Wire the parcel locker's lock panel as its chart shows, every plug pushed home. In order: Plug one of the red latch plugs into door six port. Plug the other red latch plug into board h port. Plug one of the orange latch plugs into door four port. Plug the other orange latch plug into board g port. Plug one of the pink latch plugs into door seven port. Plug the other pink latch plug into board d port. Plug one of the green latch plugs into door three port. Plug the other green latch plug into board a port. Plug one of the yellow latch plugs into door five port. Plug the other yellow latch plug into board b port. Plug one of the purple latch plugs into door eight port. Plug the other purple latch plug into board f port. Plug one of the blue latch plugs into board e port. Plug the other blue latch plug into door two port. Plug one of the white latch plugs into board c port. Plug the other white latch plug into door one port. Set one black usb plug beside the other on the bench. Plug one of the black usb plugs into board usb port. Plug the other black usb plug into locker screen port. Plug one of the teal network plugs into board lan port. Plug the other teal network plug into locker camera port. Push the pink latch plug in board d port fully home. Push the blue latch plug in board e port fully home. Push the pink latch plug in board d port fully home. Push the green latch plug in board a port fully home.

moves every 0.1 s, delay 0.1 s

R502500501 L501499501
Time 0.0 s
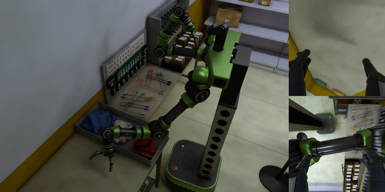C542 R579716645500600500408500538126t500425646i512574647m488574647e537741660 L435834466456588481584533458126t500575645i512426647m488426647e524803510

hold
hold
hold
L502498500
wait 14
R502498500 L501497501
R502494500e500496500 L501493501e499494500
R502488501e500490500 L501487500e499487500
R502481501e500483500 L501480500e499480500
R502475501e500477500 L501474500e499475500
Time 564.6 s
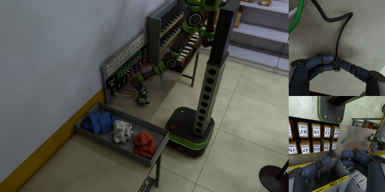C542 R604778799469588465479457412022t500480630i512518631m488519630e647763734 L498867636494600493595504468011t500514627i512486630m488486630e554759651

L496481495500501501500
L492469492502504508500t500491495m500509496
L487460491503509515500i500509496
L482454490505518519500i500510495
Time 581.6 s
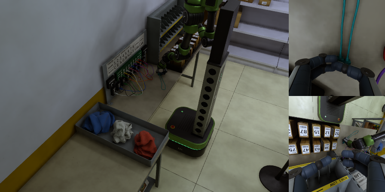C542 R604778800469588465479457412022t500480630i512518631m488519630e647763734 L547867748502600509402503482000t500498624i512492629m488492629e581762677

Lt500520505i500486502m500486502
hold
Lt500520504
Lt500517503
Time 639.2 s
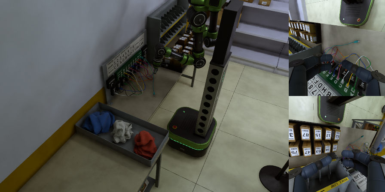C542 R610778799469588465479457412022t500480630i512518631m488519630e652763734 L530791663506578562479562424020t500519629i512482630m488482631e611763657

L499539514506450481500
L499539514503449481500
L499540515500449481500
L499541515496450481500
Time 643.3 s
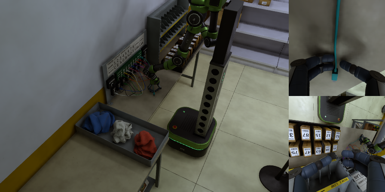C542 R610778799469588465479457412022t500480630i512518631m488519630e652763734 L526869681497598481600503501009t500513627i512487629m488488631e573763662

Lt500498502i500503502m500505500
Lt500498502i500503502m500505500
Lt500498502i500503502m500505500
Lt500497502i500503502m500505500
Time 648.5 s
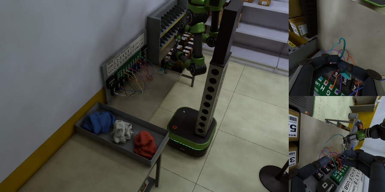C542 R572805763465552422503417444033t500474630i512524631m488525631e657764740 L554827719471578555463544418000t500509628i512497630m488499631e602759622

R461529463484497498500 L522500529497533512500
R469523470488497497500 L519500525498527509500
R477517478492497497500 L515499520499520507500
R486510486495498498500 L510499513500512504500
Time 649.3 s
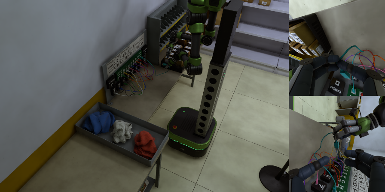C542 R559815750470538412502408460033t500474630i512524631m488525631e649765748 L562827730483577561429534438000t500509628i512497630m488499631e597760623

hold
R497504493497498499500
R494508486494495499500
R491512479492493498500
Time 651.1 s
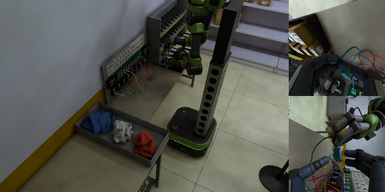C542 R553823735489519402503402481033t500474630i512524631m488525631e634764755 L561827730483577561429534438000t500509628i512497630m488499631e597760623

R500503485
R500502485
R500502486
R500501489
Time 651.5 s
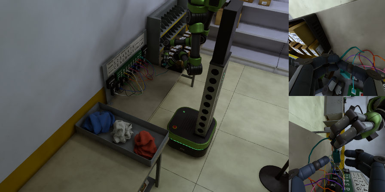C542 R553824730488515402502401484033t500474630i512524631m488525631e635764754 L561827730483577561429534438000t500509628i512497630m488499631e597760623

R500501492
R500500495
hold
hold
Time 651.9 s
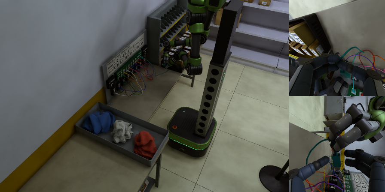C542 R553825728488515402503401484033t500474630i512524631m488525631e635764754 L561827730483577561429534438000t500509628i512497630m488499631e597760623

hold
Rt500505500i500495500m500495500
hold
Rt500505500i500495500m500495500
Rt500505500i500495500m500495500
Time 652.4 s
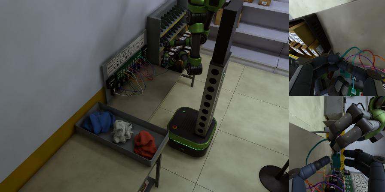C542 R553825727488515402503401484025t500478630i512521631m488521631e635764754 L561827730483577561429534438000t500509628i512497630m488499631e597760623

Rt500505500i500495500m500495500
Rt500505500i500495500m500495500
Rt500505500i500495500m500495500
Rt500500499i500495500m500498500
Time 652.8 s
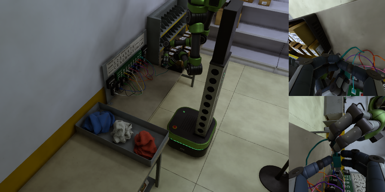C542 R553825728488515402503401484015t500483630i512515631m488516631e635764754 L561827730483577561429534438000t500509628i512497630m488499631e597760623

Rt500502498i500499499
Rt500507495i500496497m500495497
Rt500512493i500493495m500492495
Rt500512493i500491495m500491495
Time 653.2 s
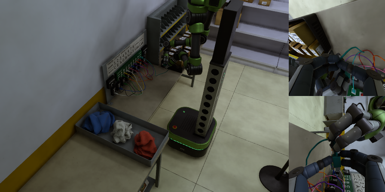C542 R553825728488515402503401484012t500485628i512514630m488515630e635764754 L561827730483577561429534438000t500509628i512497630m488499631e597760623

Rt500511494
hold
Rt500510495
hold
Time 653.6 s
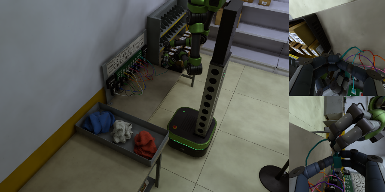C542 R553825728488515402503401484011t500486628i512514630m488515630e635764754 L561827730483577561429534438000t500510628i512497630m488499631e597760623

hold
hold
hold
Lt500498499i500501499m500502498
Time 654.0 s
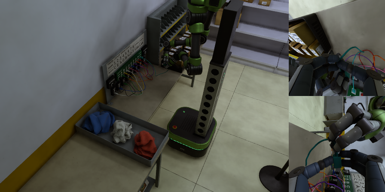C542 R553825727488515402503401484011t500486628i512514630m488514630e635764754 L561827730483577561429534438000t500510628i512497630m488499631e597760623

Rt500508496i500492496m500492496 Lt500506501i500491501m500491500
Rt500506497i500494497m500494497 Lt500516501i500479501m500478501
Lt500519502m500474500
Lt500515501i500482500m500479500
Lm500489499
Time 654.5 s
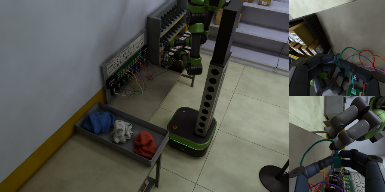C542 R553825728488515402503401484012t500486628i512514630m488514630e635764754 L561827730483577561429534438028t500524630i512479631m488479631e597760623

hold
hold
L502496497
L503491493
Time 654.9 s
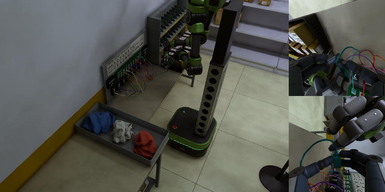C542 R553825728488515402503401484012t500486628i512514630m488514630e635764754 L561827730483577561429534438040t500529630i512472631m488472631e597760623

L504483486
L506475480
L508468474
L509463470
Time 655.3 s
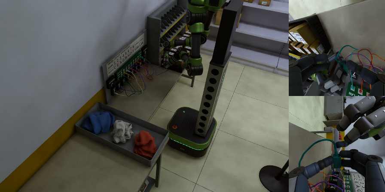C542 R553825728488515402503401484012t500486628i512514630m488514630e635764754 L563821725483577561429534438040t500529630i512472631m488472631e598757617

L509462469
L509462470
L507469476
L505481485
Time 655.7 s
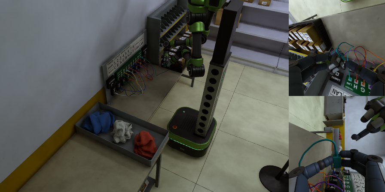C542 R553825727488515402503401484012t500486628i512514630m488514630e635764754 L565809715483577561429534438040t500529630i512472631m488472631e598752606

hold
hold
Rt500506498 L501499500
hold
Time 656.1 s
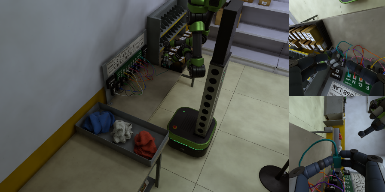C542 R553825727488515402503401484012t500486628i512514630m488514630e635764754 L566806713483577561429534438040t500529630i512472631m488472631e598751604

R501498500501499501500t500507497i500492496m500493496 L500499499t500495500i500504500m500504500
R501491500503499503500t500509496m500492496 L496495492498498499500i500505500m500505500
R501482500507499506500t500510495i500491495 L490491483496496498500t500495500i500505500m500505500
R499470502514499508500m500492496 L483484470493493494500t500495500i500505500m500505500
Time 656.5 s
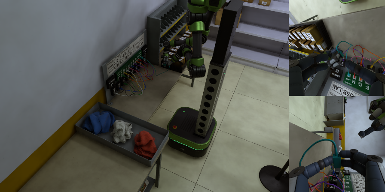C542 R552823728488517402504402482012t500485629i512514630m488514630e637765753 L565805712483578560430534437033t500525630i512475631m488475631e600750604

R497460506519499510500 L477479461491492491500t500495500i500505500m500505500
R490461516523502507500 L473476456491491488500t500496498i500503499m500503499
R484469526525506503500 L472476455491492487500t500498500i500502500m500503500
R478477533526510499500t500511494i500490494m500490495 L474477458493493487500t500496498i500503499m500503499
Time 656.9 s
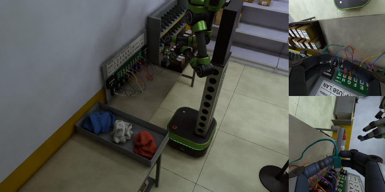C542 R550811732485540410512410458011t500486629i512514630m488514630e643765751 L556798697488586550441535427023t500520629i512480630m488480630e621750610

R472484541529514496500i500489494 L482484471495495490500t500500501i500500501m500500501
R468489546532517493500t500512493m500489495 Li500501500m500500501
R465493549534521491500t500514492i500488493m500488494
R464496549534523490500
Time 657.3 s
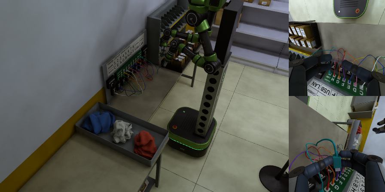C542 R541808745476566429500426432011t500486629i512514630m488514630e637765752 L552794690494588547448537423022t500520629i512481631m488481631e629752622

R464499550534525489500
R464506548533524488500
R468519542532521484500
R472531534530517480500
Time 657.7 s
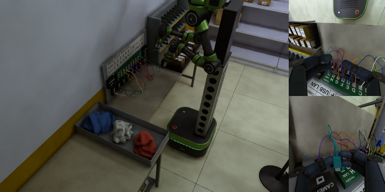C542 R529810762471589465471457414011t500486629i512514630m488514630e622762753 L552794690494588546448537423022t500520630i512481630m488481631e629752622

R475536524524512477500
R476532517517508479500
R477523513510504486500
R480514512
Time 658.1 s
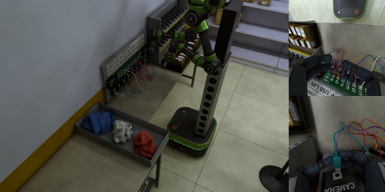C542 R519822771493600493453491412011t500486629i512514630m488514630e601754753 L551794690494588546448536423022t500520630i512481630m488481631e629752622

R487506508502500497500
L502499500
hold
hold
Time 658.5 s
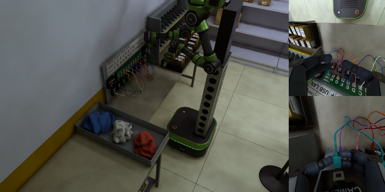C542 R516823773496600495452494412011t500486629i512514630m488514630e595750754 L552794690494588546448537423022t500520630i512481630m488481631e629751622

R501500500
hold
R499500501501500500500
R496499503502499500500
R494499504
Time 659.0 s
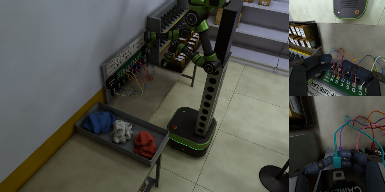C542 R516824773496600496452494412011t500486629i512514630m488514630e594750754 L551794690494588546448537423022t500520630i512481630m488481631e629752622

R494499504
R494499504
R495499503
R496500503
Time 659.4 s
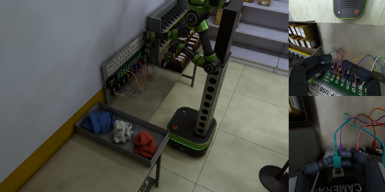C542 R513824775496600497453495412011t500486629i512514630m488514630e591748755 L551794690494588546448537423022t500520630i512481630m488481631e629752622

R495499503
R494499504
R494499504
R494499505
